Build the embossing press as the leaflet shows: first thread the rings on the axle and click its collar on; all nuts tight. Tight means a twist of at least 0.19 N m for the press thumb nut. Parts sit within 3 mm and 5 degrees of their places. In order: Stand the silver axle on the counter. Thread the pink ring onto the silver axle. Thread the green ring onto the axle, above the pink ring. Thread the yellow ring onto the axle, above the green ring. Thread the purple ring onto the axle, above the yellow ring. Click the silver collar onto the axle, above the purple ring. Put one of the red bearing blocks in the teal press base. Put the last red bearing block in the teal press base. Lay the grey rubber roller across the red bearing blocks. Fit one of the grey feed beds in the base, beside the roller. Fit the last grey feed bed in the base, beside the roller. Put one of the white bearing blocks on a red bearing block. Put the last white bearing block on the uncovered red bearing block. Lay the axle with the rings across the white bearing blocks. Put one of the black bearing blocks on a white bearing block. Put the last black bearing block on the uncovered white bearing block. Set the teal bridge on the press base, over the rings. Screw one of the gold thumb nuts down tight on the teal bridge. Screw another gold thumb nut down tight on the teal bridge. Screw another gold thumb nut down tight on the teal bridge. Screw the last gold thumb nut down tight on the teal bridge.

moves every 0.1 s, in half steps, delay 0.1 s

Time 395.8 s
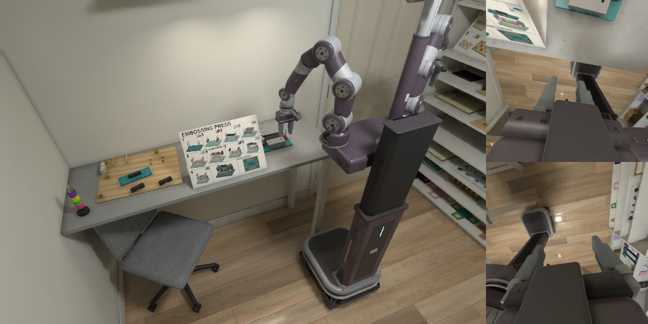C540 R729693613500600500594500533094e691599567 L538718554500600500594500533040e569605530

B503531500
B503537500
B504541500
B505546500
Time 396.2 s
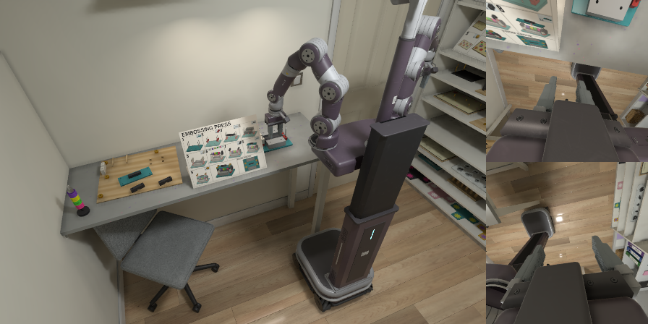C540 R713693609500600500594500533094e675599563 L522718550500600500594500533040e554605527

B505551500
B505556500
B506559500
B506563500
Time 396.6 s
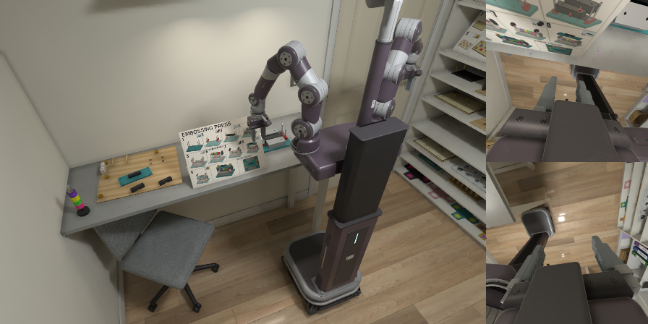C540 R690693603500600500594500533094e652599557 L498718544500600500594500533040e530604521

B506566500
B506568500
B507569500
B507570500
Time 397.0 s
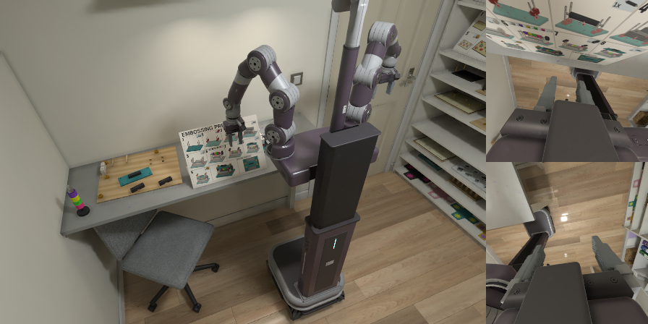C540 R661693595500600500594500533094e623599550 L469718537500600500594500533040e501604513

B507572500
B507572500
B507571500
B506571500
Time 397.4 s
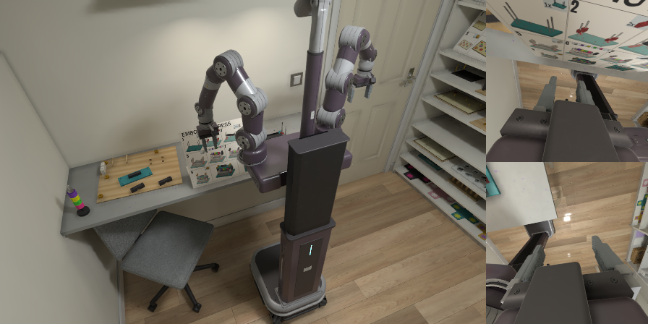C540 R629693588500600500594500533094e592599542 L438718529500600500594500533040e470604506

B506569500
B506566501
L503498499 B506564501
B506562500
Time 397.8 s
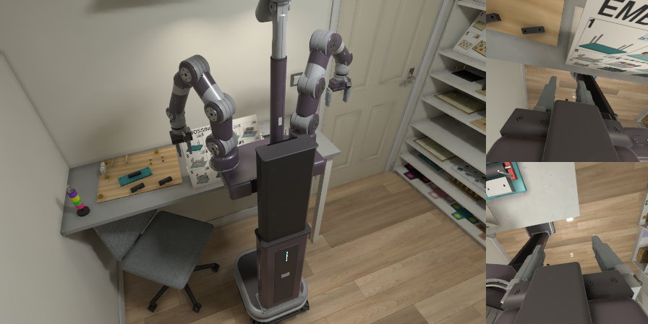C540 R600693580500600500594500534094e563599535 L409718522501600500594499533040e442604498

B506558500
B505553500
B505548500
B504544500
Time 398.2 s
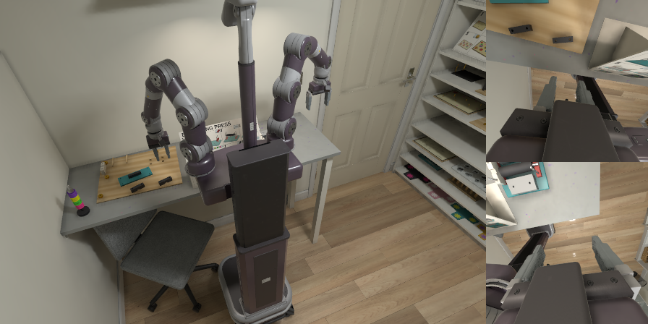C540 R576692575500600500594500534094e540599529 L385719516501600500594499533040e418604492

B504539500
B503533500
B502527500
B502521500
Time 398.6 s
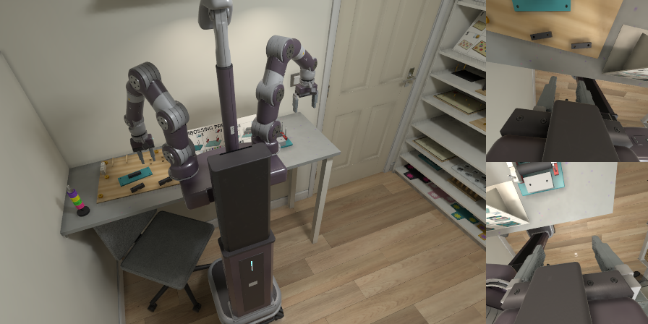C540 R562693571500600500594500534094e525599525 L371719512501600500594499533040e404604489

B502515500
B501509500
hold
hold
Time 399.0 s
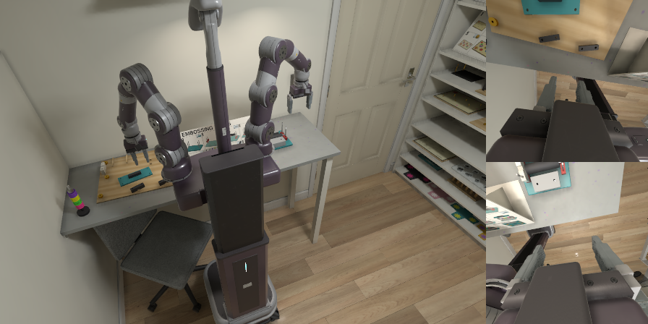C540 R558693570500600500594500534094e521599524 L366719511501600500594499533040e399604488

L487502506502500501500
L466506514504500501500
L443512521506502502500
L429516525506502502500
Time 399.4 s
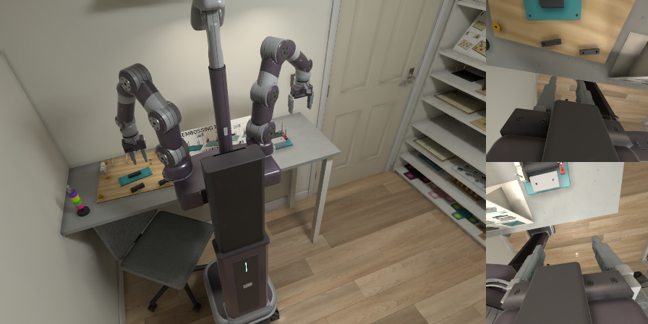C540 R559693570500600500594500534094e521599524 L360720514500600503595499533040e394607490

L426516528508502502500
L427514531507502504500
L429514531507502504500
L429514531509500505500
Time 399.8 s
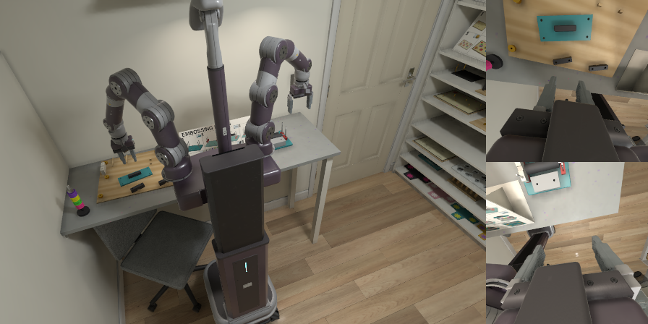C540 R558693570500600500594500534094e521599524 L344724521499600507595499531040e382612495

L429514531509500505500
L427514529509502505500
L427514529507502504500
L429516531507502504500
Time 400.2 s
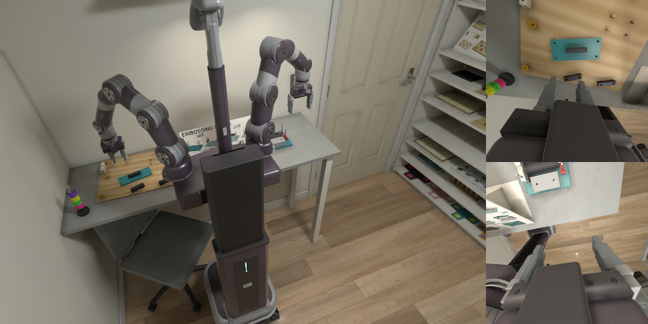C540 R558693570500600500594500534094e521599524 L328727528497599513595499530040e372620498

L431518532509502505500
L431520532511500506500
L434524533513500506500
L436526536515500507500
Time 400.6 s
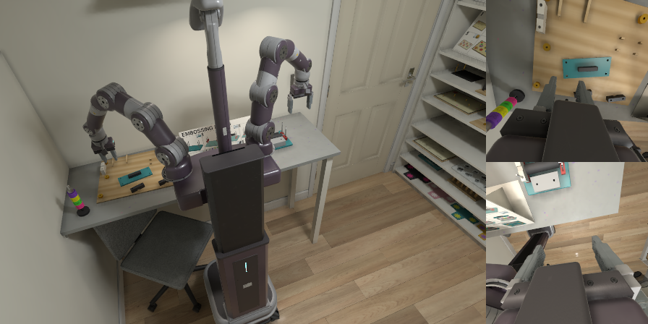C540 R558693570500600500594500534094e521599524 L313732535495598519596499529040e363630501

L436526536515500507500
L438528536515500507500
L438528536515500505500
L439528539515500505500
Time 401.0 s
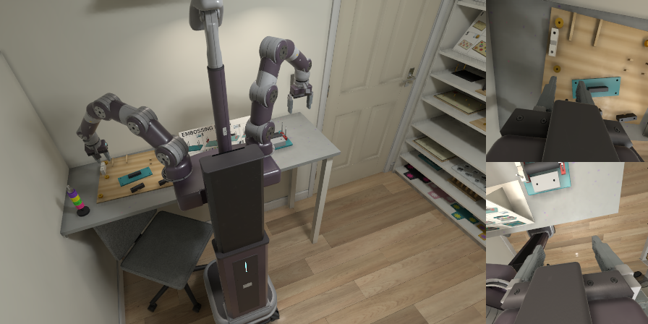C540 R558693570500600500594500534094e521599524 L299739543492595529596499529040e354642503

L441532540515498507500
L446538537513498506500
L459548535509500505500
L475556530
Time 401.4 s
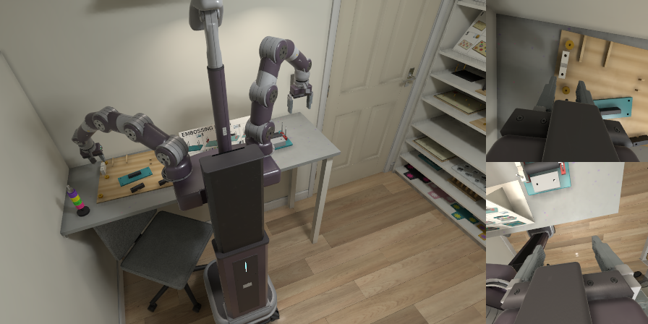C540 R558693570500600500594500534094e521599524 L288748552490593536596499529040e348659506

L489546522
L496530513
L500512506
hold
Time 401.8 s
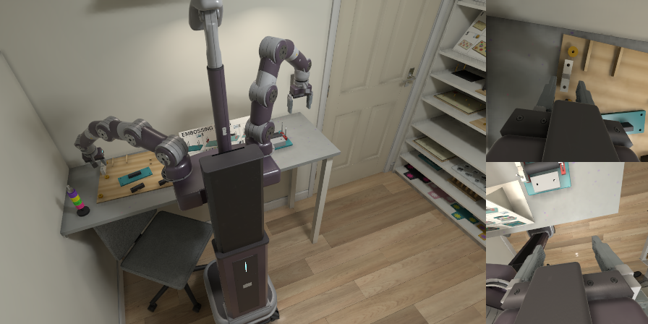C540 R558693570500600500594500534094e521599524 L286756555489592537596500529040e346668508

hold
hold
hold
hold
hold
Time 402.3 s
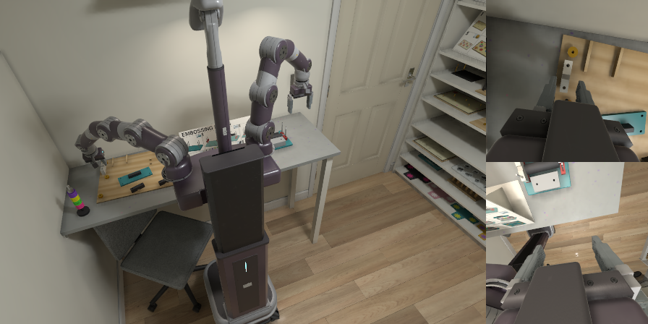C540 R558693570500600500594500534094e521599524 L286756555489592537596500529040e347668508

L501496498
L500496500
hold
hold
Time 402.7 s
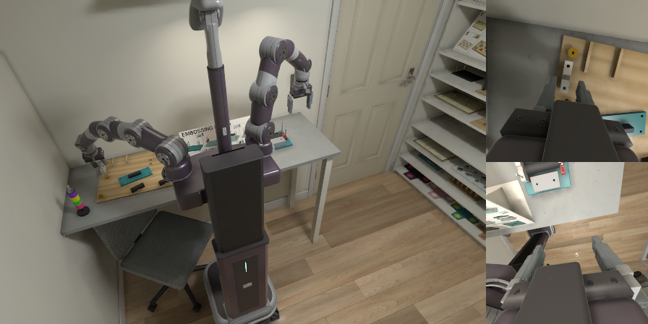C540 R558693570500600500594500534094e521599524 L286756556489592537596500529040e347668508

hold
L503500499
L502504501
L501506503
L499508502
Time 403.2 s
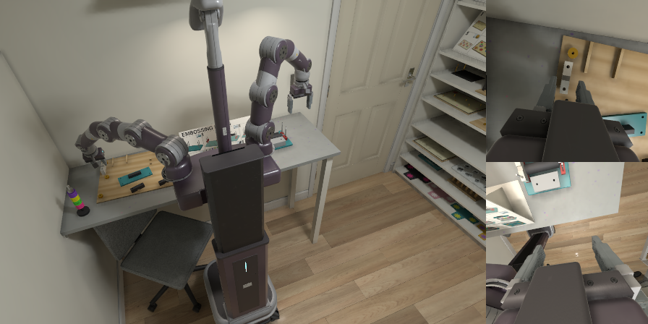C540 R558693570500600500594500534094e521599524 L286757556489592537596500529040e346670508

L499508502
L499508502
L501508503
L501506503
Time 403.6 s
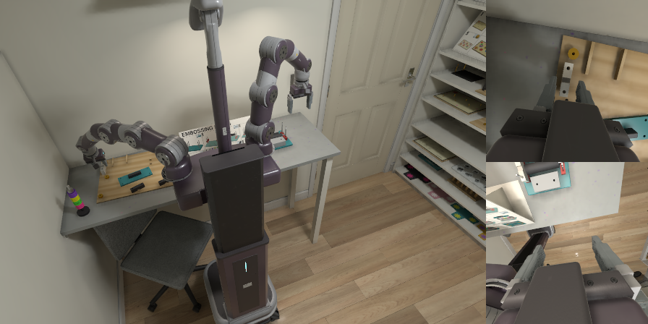C540 R558693570500600500594500534094e521599524 L285759557489592537596500529040e346673509

L501506503
L499508502
L499508502
L499508502
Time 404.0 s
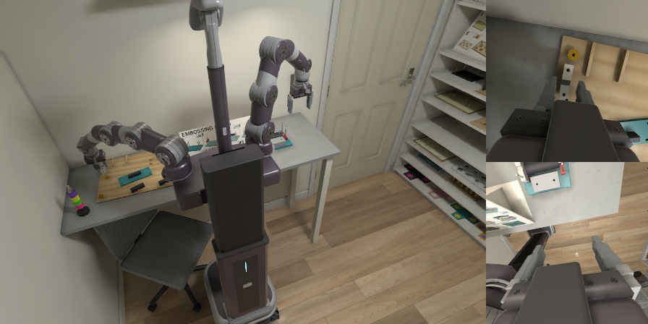C540 R558693570500600500594500534094e521599524 L285762558489592537596500529040e346676509

L501506503
L501508503
L501508503
L501506503
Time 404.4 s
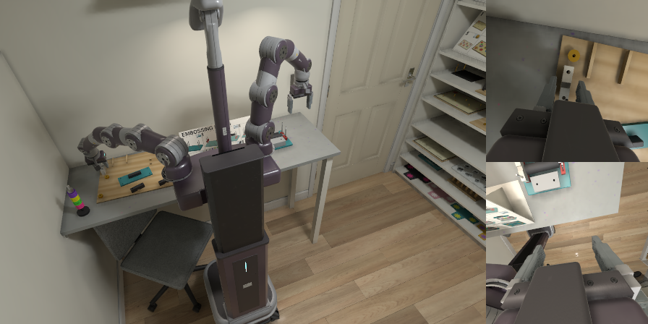C540 R558693570500600500594500534094e521599524 L285764559489592537596500529040e346679510

L500504500
L500500500
hold
hold
L503498499500500500460
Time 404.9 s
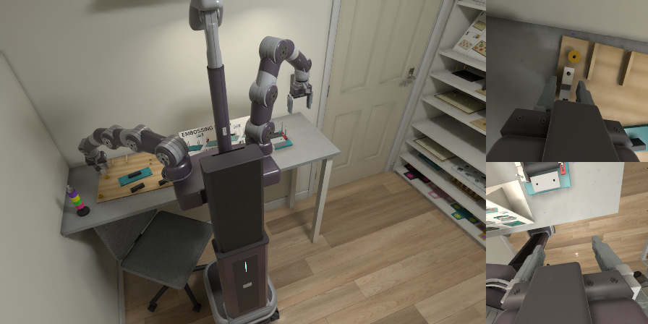C540 R558693570500600500594500534094e521599524 L285765559489592537596500529040e346680510

hold
hold
hold
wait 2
L501492498
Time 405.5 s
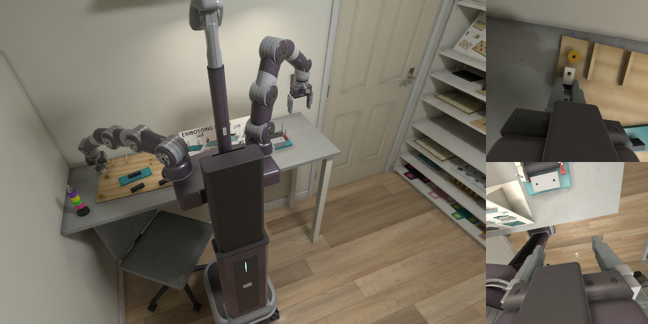C540 R558693570500600500594500534094e521599524 L285765559489592537596500529017e346680510

L501486498
L501478496
L503470497
L503464497
